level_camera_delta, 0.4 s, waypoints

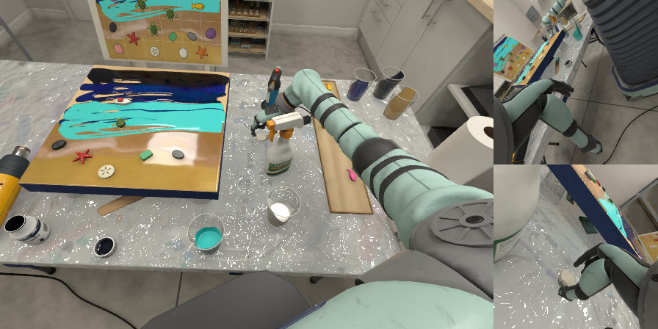R 82 584 519, -1 100 0, -100 -1 -6, 30, tips 13 10 104, 13 69 105, 5 36 62. L -563 510 -92, 6 100 -5, -66 0 -75, 81, tips 13 16 100, 18 -95 101, 3 -95 102. Base. Head -25 50. Camera 611, 4 83 56, 100 -5 0

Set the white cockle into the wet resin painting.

R499510499500503500499t500500500i500500501m500500500 L500500500t500500500i500500500 B500500500 E501500
